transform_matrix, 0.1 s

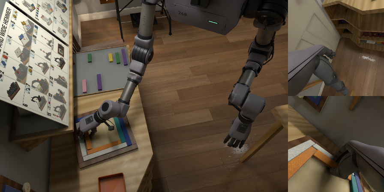R 538 -346 833, 21 -19 -96, 72 -63 29, 21, tips 15 27 125, 22 64 125, 5 64 126, -12 41 60, -27 39 54. L 224 299 915, -38 0 -92, -92 -1 38, 96, tips 15 12 123, 26 -105 124, 5 -106 125, -16 -106 122, -40 -102 103. Base. Camera 809 162 1881, -49 -28 -82, -47 88 -3
right matrix: 0.661 0.720 0.210 0.538 0.750 -0.633 -0.193 -0.346 -0.006 0.285 -0.958 0.833; gripper: 0.021; thumb: 0.015 0.027 0.125; index: 0.022 0.064 0.125; middle: 0.005 0.064 0.126; ring: -0.012 0.041 0.060; little: -0.027 0.039 0.054
left matrix: 0.011 -0.923 -0.385 0.224 -1.000 -0.010 -0.004 0.299 0.000 0.385 -0.923 0.915; gripper: 0.096; thumb: 0.015 0.012 0.123; index: 0.026 -0.105 0.124; middle: 0.005 -0.106 0.125; ring: -0.016 -0.106 0.122; little: -0.040 -0.102 0.103
base: 0.000 0.000 0.000

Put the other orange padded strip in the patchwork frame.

right matrix: 0.663 0.719 0.209 0.537 0.749 -0.634 -0.193 -0.346 -0.006 0.285 -0.959 0.831; gripper: 0.023; thumb: 0.015 0.026 0.125; middle: 0.005 0.065 0.126; ring: -0.012 0.041 0.061
left matrix: 0.011 -0.923 -0.385 0.224 -1.000 -0.010 -0.003 0.299 -0.001 0.385 -0.923 0.915
